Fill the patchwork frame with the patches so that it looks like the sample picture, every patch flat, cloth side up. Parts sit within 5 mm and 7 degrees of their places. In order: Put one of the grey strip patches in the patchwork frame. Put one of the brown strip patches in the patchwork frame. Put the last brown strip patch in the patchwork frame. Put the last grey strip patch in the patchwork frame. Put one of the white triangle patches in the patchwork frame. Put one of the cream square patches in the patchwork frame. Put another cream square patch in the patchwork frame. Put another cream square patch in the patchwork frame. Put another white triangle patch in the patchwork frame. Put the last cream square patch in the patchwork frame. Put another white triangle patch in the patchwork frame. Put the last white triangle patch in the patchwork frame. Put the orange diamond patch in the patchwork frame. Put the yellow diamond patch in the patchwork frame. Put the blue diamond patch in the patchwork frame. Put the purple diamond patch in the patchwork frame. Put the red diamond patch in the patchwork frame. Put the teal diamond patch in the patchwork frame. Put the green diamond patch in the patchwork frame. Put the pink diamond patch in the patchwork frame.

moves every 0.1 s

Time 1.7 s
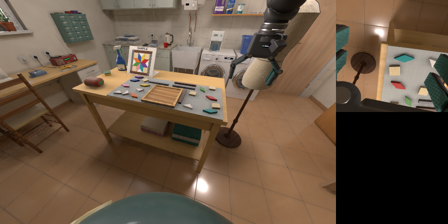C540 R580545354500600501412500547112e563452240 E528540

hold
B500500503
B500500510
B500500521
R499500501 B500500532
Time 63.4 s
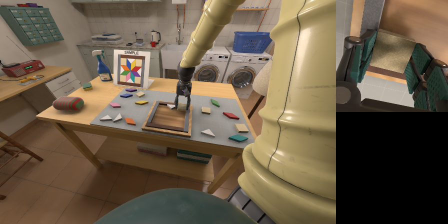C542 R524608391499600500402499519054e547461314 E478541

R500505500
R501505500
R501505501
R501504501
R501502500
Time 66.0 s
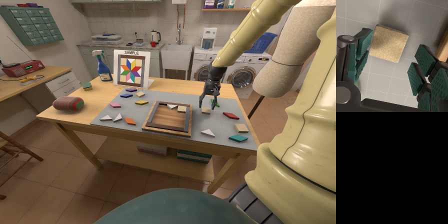C542 R564608392500600501403499525064e571461311 E478541

R506508500e498503506
hold
hold
hold
R499508499
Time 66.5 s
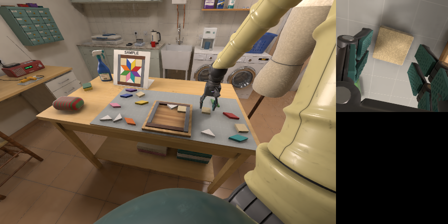C542 R565610392500600501403500526064e571462312 E478541

R499514499
R500513500
R500508500
hold
hold
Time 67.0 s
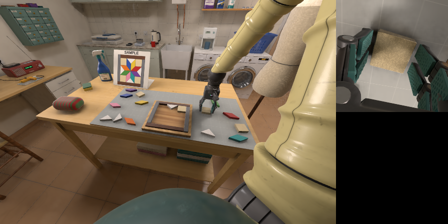C542 R565615392500600501403500526064e570464316 E478541

R499500500500501500486
hold
hold
R500499500
hold
R500499500500500500495
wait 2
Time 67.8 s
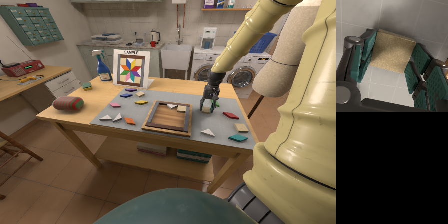C542 R565615392500600501404500527054e570464316 E478541

R499490499
R498480498
R489473492500499500500
R478472485500498500500
R467480477500498500500
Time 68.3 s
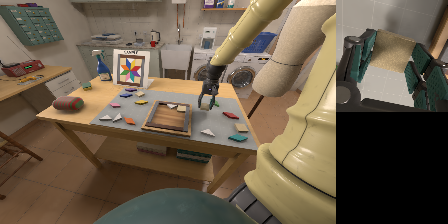C542 R558604388500600501403500525054e568459307 E478541

R459490471500498500500
R455496469
R454499468499498500500e478492482
R454500468
R455500468500498501500
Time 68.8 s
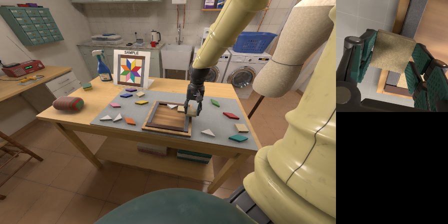C542 R534602370501600501402501522054e553453295 E478541

R457501470
R461503472499498501500
R471507480
R482511488499499501500
R491509494500499501500
